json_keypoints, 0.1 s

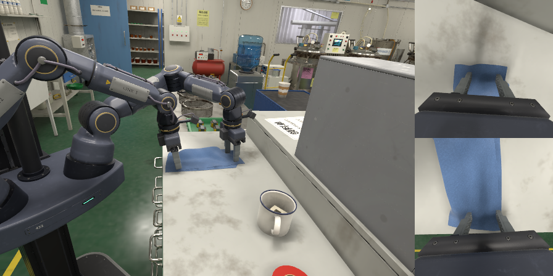R 317 322 19, 13 15 -98, 75 -67 0, 55. L 441 495 17, 6 9 -99, 86 -51 1, 55. Camera 790 -213 456, -50 75 -43, 82 57 6
{"right": {"points": [301.5, 304.1, 137.0, 288.8, 346.5, 19.4, 344.7, 296.5, 19.2]}, "left": {"points": [433.9, 485.0, 136.4, 473.0, 476.1, 17.2, 408.6, 514.7, 16.8]}}

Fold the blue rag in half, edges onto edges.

{"right": {"points": [301.9, 304.4, 134.2, 289.2, 346.8, 16.5, 345.1, 296.8, 16.4]}, "left": {"points": [434.3, 485.3, 134.2, 473.4, 476.3, 15.1, 409.0, 515.0, 14.7]}}
